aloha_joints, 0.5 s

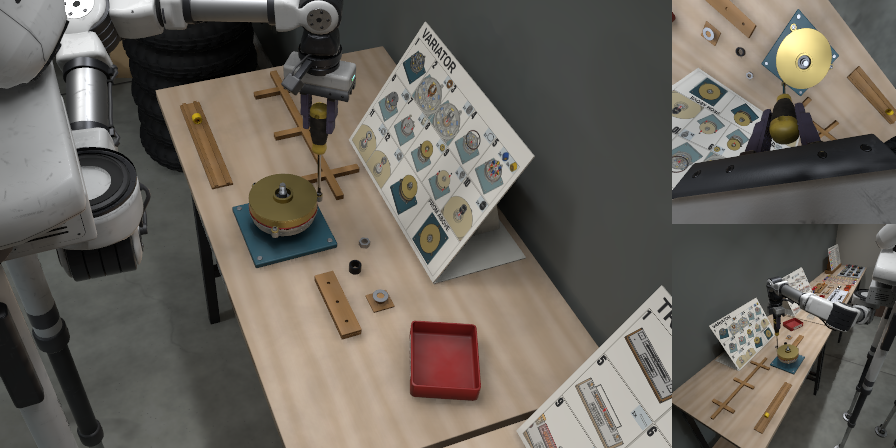R joints -86 110 80 108 68 93 -77, 638 211 1083, -1 -1 -100, -79 61 0, 31. Torso joints 669. Base. Camera 248 -831 1982, 26 64 -72, 93 -36 3
[-1.496, 1.915, 1.401, 1.890, 1.183, 1.618, -1.345, 0.28, 0.669, 0.000, 0.000, 0.000]

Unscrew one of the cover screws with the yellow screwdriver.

[-1.489, 1.931, 1.415, 1.890, 1.183, 1.595, -2.528, 0.00, 0.668, 0.000, 0.000, 0.000]
